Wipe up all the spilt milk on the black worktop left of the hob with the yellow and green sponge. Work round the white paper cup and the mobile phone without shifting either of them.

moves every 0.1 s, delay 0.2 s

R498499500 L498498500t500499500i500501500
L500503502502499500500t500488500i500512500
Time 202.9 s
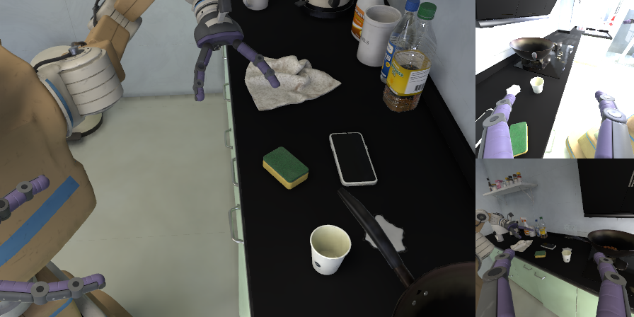C547 R450615325579516560558514420126t500426646i500574647e384635243 L498639422532542415409488460126t500575646i500426647e431642481

L504510504505499501500t500488500i500512500e494487501
L508518508508498503500t500490500i500511500e495480503
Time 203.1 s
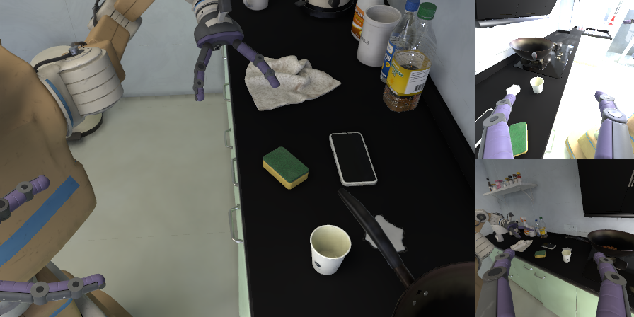C547 R450615325579516560558514420126t500426646i500574647e384635243 L498639422532542415409488460126t500573646i500427647e431642481

L510524511510496504500t500493500i500509500
L513530513513495505500t500494500i500504500e501478503
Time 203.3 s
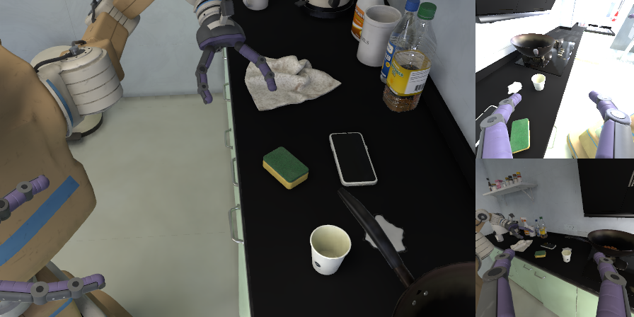C547 R450615325579516560558514420126t500426646i500574647e384635243 L500642423532546417410489459109t500563646i500437647e430640482

L515534514515495506500i500504500e505474503
L516537515517494506500t500502500i500507500e510477502
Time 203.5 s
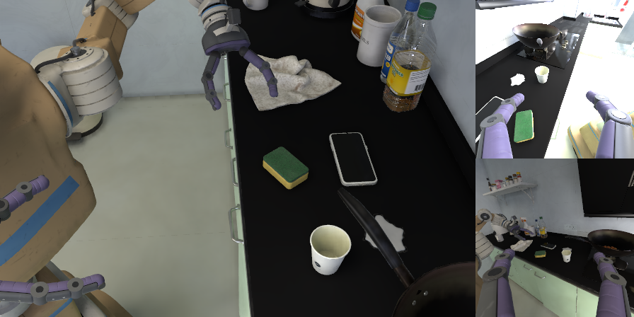C547 R450615325579516560558514420126t500426646i500574647e384635243 L502648426533553422411489455100t500559647i500442647e429636482

L516537516517494505500t500492501i500522500
L517538516517494505500t500498500i500505500
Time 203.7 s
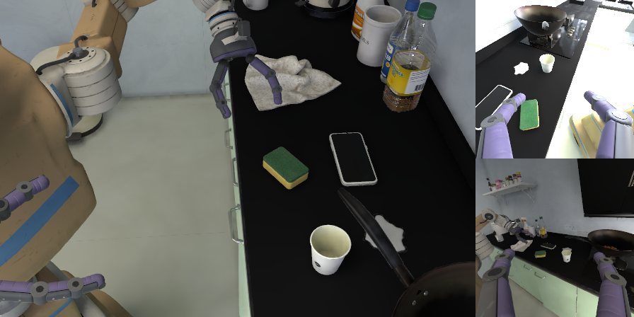C547 R450615325579516560558514420126t500426646i500574647e384635243 L506656429532563429413490451096t500556646i500444647e430631483

L517538516517494506500t500500499i500493499
L516534514515494505500t500503499
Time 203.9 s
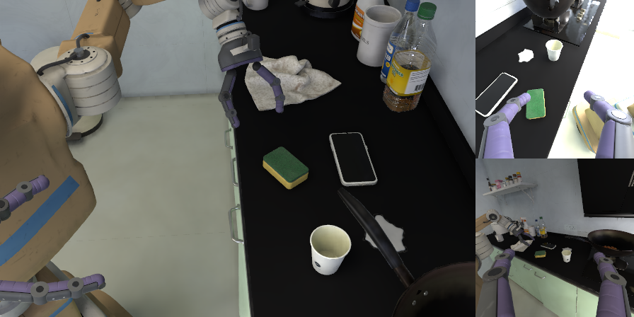C547 R450615325579516560558514420126t500426646i500574647e384635243 L509664432532572439416493447081t500553647i500456647e433627483

L514530513514494504500
L510524511512495503500i500497500
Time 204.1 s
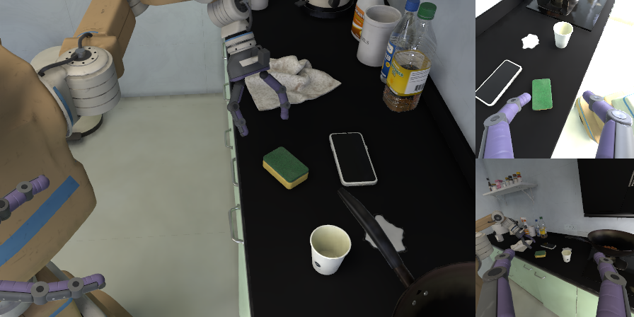C547 R450615325579516560558514420126t500426646i500574647e384635243 L512671435531578446417494444086t500554647i500452647e437625483

L507517508509497503500
L505511505506498502500
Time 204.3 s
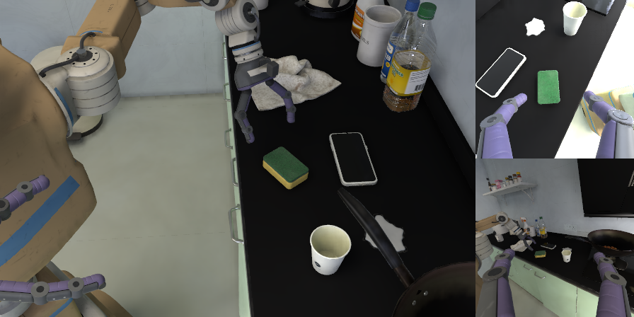C547 R450615325579516560558514420126t500426646i500574647e384635243 L516679439530585456420498440094t500555646i500445646e442624483

hold
hold
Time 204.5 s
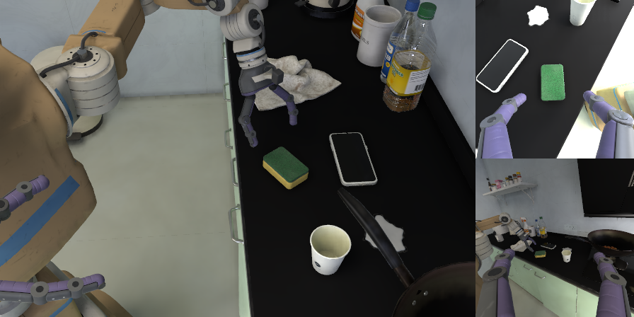C547 R450615325579516560558514420126t500426646i500574647e384635243 L518683440529588462421499439094t500555646i500445647e445623482

L498498500
hold
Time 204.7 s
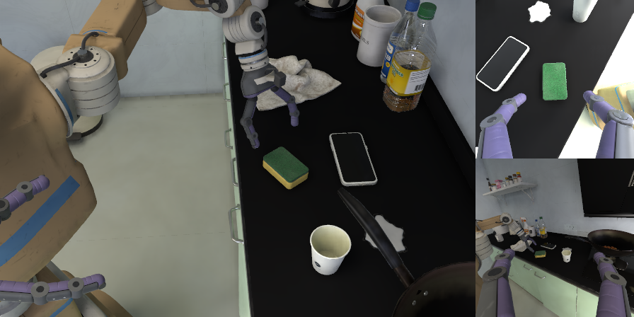C547 R450615325579516560558514420126t500426646i500574647e384635243 L518683441529588463421500438094t500555646i500444647e446622482

hold
hold
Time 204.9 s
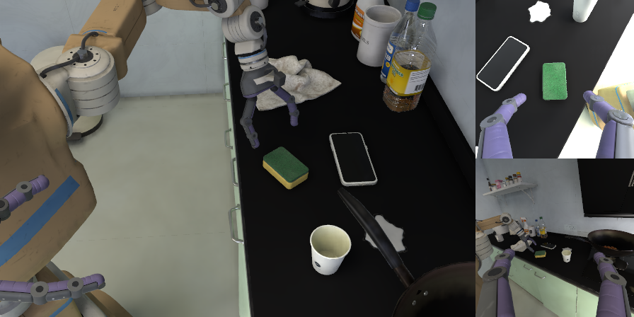C547 R450615325579516560558514420126t500426646i500574647e384635243 L518683441529588463422500438094t500555646i500444647e446622482

L498497499
hold
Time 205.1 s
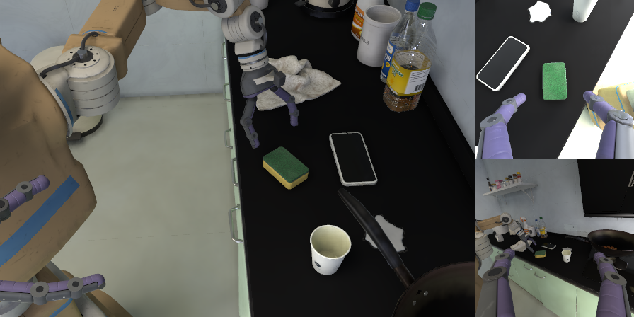C547 R450615325579516560558514420126t500426646i500574647e384635243 L518683441529588463422500438094t500555646i500444647e446622482

hold
L498498500
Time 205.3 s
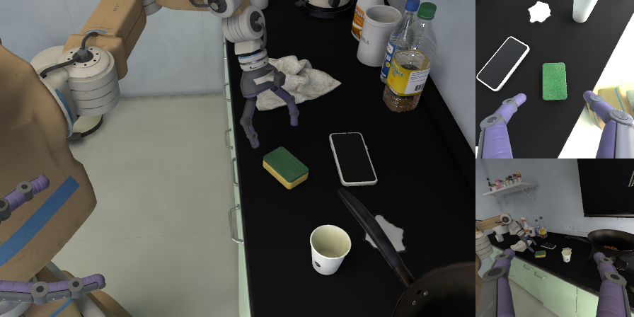C547 R450615325579516560558514420126t500426646i500574647e384635243 L518683441529588463422500438094t500555646i500444647e446622482

hold
L499499500
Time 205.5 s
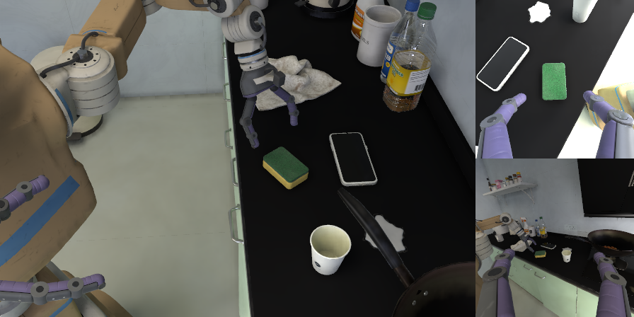C547 R450615325579516560558514420126t500426646i500574647e384635243 L518683441529588463422500438094t500555646i500444647e446622482

L501505497
L503512494
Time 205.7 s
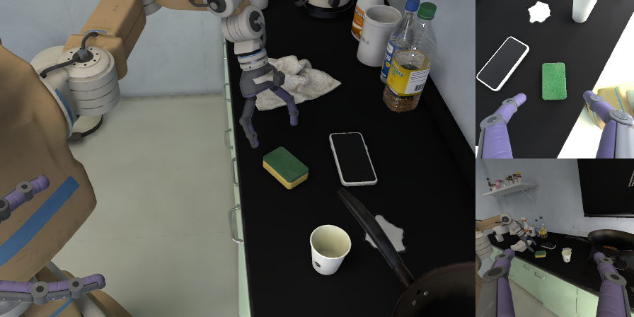C547 R450615325579516560558514420126t500426646i500574647e384635243 L518683441529588463422500438094t500555646i500444647e446622482

L505519492
L507523491
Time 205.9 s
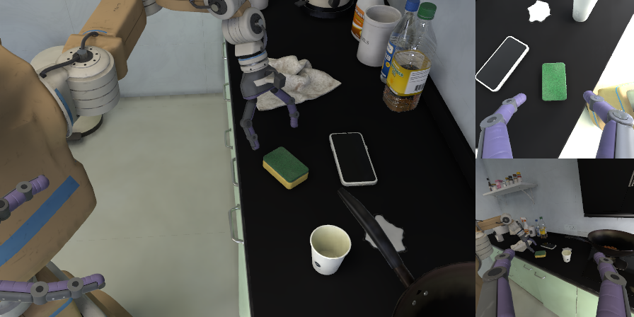C547 R450615325579516560558514420126t500426646i500574647e384635243 L518685440529588463421500438094t500555646i500444647e446623482

L508525490
L507523490t500493500i500506500
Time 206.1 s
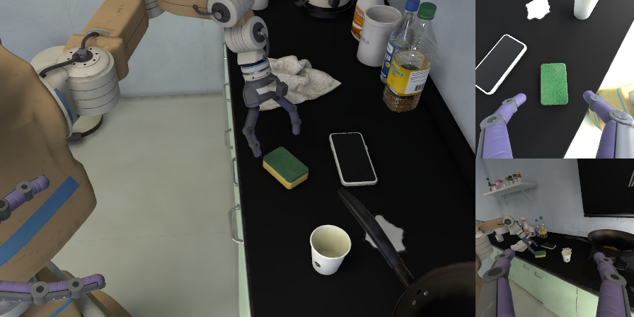C547 R450615325579516560558514420126t500426646i500574647e384635243 L520690438529588463421500438094t500555646i500444647e448624482

L505520491t500487500i500512500e511509497
L504516493i500512500e509508498
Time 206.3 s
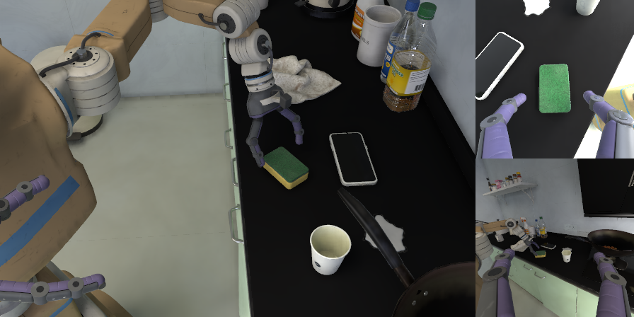C547 R450615325579516560558514420126t500426646i500574647e384635243 L522695436529588463421500438094t500555646i500445647e451625481

L503511495i500512500e507505499
L502507497t500497500i500512500e506502497
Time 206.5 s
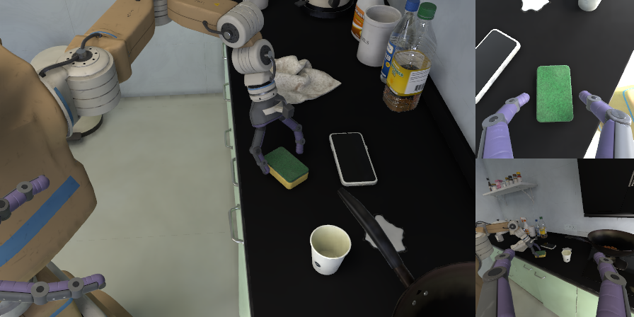C547 R450615325579516560558514420126t500426646i500574647e384635243 L523699434529588463421500438077t500546646i500452647e453627481

Lt500497500i500512500e503502499
Lt500495500i500512500
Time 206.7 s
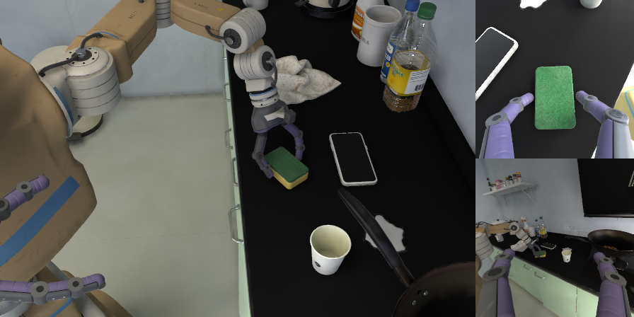C547 R450615325579516560558514420126t500426646i500574647e384635243 L524702433529588463421500438067t500543646i500459647e454628481

L498499500t500489500i500512500
Lt500488500i500511500
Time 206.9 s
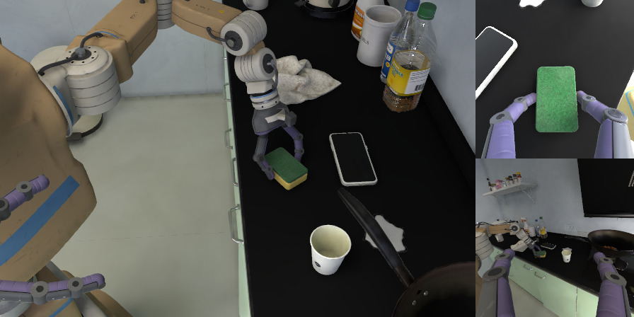C547 R450615325579516560558514420126t500426646i500574647e384635243 L524703433529588463422500438058t500541646i500466647e455628480

Lt500488500i500506500
Lt500497499i500502499
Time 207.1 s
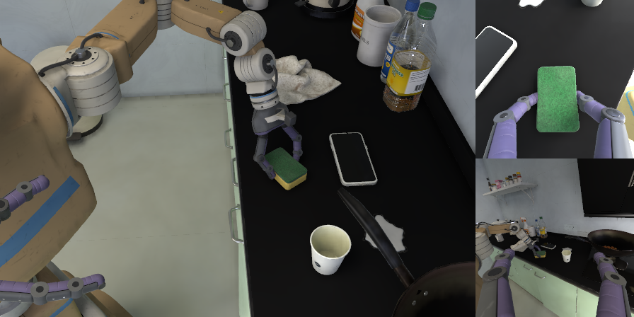C547 R450615325579516560558514420126t500426646i500574647e384635243 L524703433529588463422500438049t500536646i500471647e455628480

Lt500495498i500510497
Lt500490497i500518495
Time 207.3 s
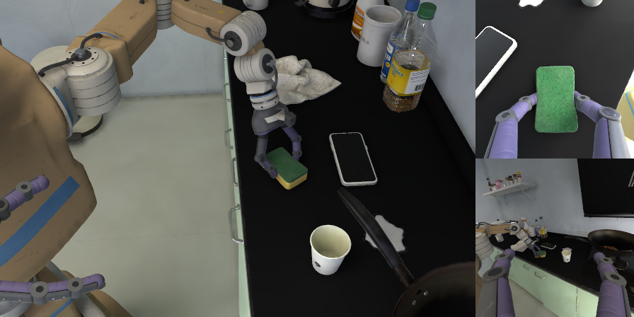C547 R450615325579516560558514420126t500426646i500574647e384635243 L524703433529588463422500438044t500532647i500472648e455628480

Lt500486497i500521494
hold
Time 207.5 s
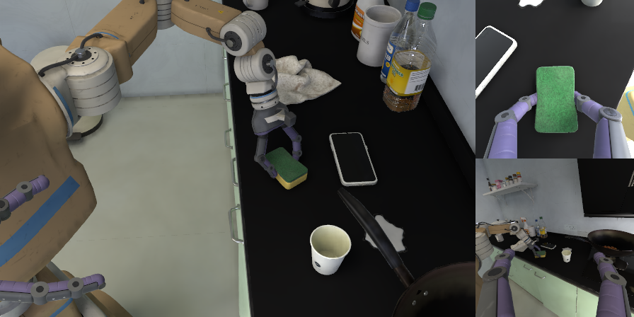C547 R450615325579516560558514420126t500426646i500574647e384635243 L524703433529588463422500438044t500533646i500472647e455628480

hold
Lt500490498i500514496
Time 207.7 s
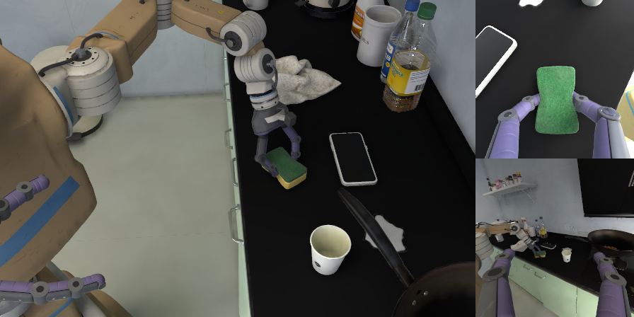C547 R450615325579516560558514420126t500426646i500574647e384635243 L524703433529588463422500438032t500528645i500479645e455628480

Li500514496
Lt500490498
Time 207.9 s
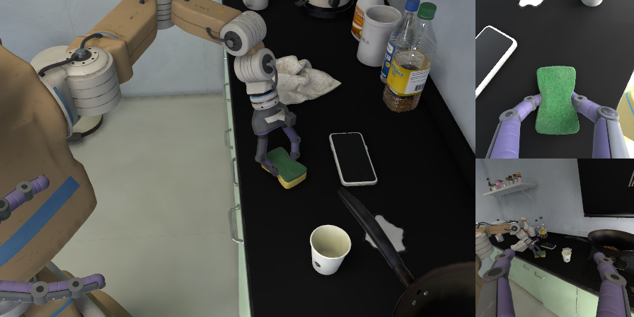C547 R450615325579516560558514420126t500426646i500574647e384635243 L524703433529588463422500438029t500527645i500481645e455628480

L499496500i500514496
L499488500t500490497
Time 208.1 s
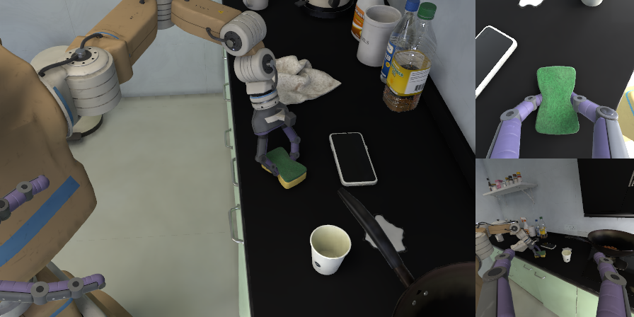C547 R450615325579516560558514420126t500426646i500574647e384635243 L524703433529588463422500438027t500525645i500482645e455628480

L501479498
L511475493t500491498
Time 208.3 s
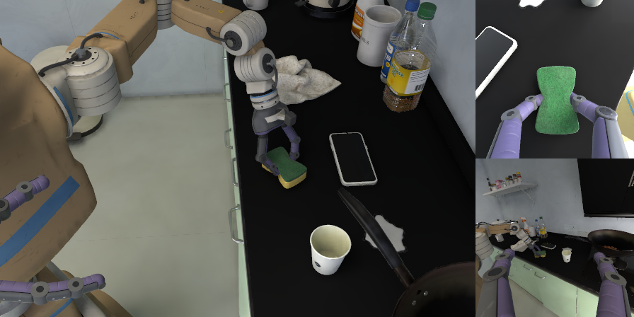C547 R450615325579516560558514420126t500426646i500574647e384635243 L524702433529588463422500438025t500525645i500483645e455628480

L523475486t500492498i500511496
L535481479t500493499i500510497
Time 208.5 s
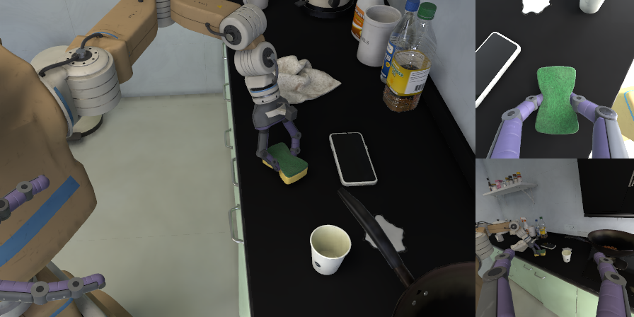C547 R450615325579516560558514420126t500426646i500574647e384635243 L525698433529588463422500438024t500524645i500483646e455628480

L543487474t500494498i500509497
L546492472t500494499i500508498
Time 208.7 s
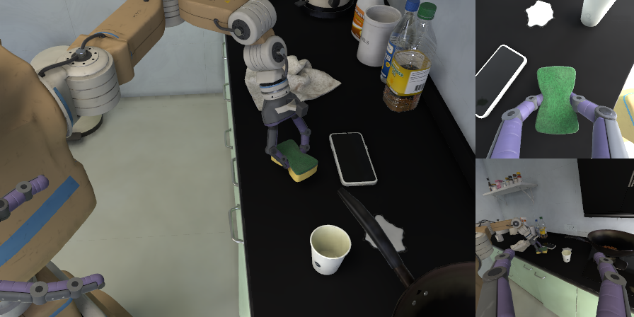C547 R450615325579516560558514420126t500426646i500574647e384635243 L531693429529588463421500438025t500524645i500483646e460626479

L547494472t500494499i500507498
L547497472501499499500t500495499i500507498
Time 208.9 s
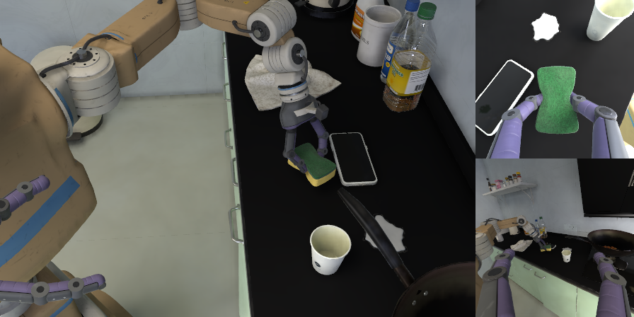C547 R450615325579516560558514420126t500426646i500574647e384635243 L540691424529588463421499438026t500525646i500483646e469626475

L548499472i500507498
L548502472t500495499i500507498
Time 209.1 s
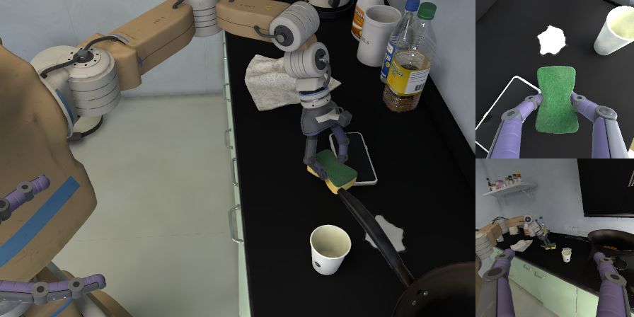C547 R450615325579516560558514420126t500426646i500574647e384635243 L550691419528588463421499438028t500526646i500481647e479626469

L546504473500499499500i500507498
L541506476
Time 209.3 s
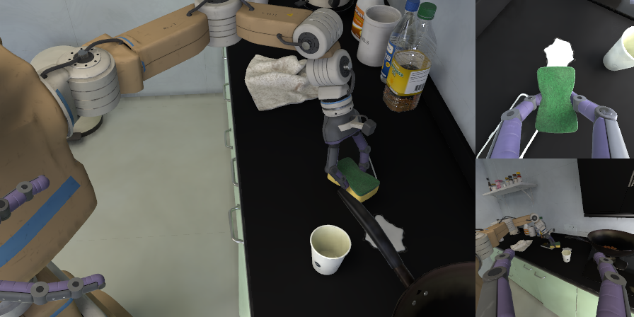C547 R450615325579516560558514420126t500426646i500574647e384635243 L560691413528588463422499438030t500526646i500480647e488626461

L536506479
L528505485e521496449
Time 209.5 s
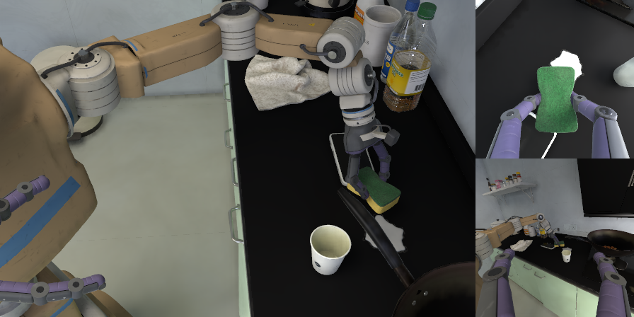C547 R450615325579516560558514420126t500426646i500574647e384635243 L570692407528588463422498438031t500527647i500479647e496627451

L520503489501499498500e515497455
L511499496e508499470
